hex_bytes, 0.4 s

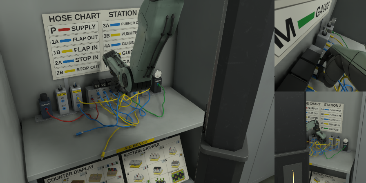R -116 646 1243, -36 93 11, 86 28 43, 0, tips 21 44 128, 24 68 131, 8 54 76, -14 52 67. Base. Camera 733, 0 46 89, 100 0 0

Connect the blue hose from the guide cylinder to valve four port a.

8287FC807800800800FFF800800800800800800800800800800800800800800800
